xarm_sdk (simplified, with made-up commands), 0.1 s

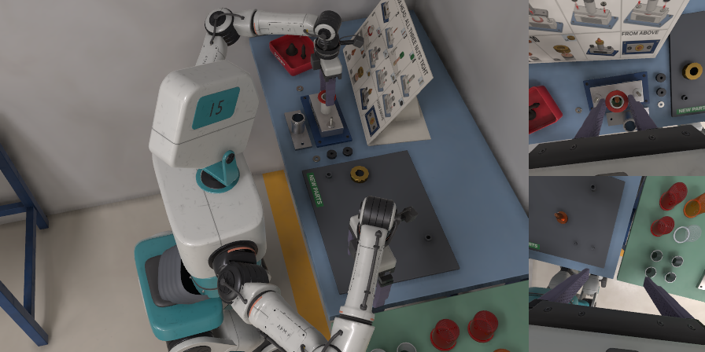R 320 -300 173, 0 0 -100, 0 -100 0, 128. L 475 313 103, 3 -1 -100, -12 -99 0, 53. Base. Camera -43 -844 1425, 15 57 -81, 95 -32 -4
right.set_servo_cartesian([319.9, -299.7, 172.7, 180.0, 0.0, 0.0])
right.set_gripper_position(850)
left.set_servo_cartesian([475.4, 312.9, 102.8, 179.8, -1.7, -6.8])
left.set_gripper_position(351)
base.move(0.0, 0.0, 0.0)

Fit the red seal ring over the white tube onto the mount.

right.set_servo_cartesian([319.5, -299.5, 172.7, 180.0, 0.0, 0.0])
left.set_servo_cartesian([475.1, 312.4, 98.1, 179.9, -0.3, -6.8])
left.set_gripper_position(306)
base.move(-0.1, 0.0, 0.0)
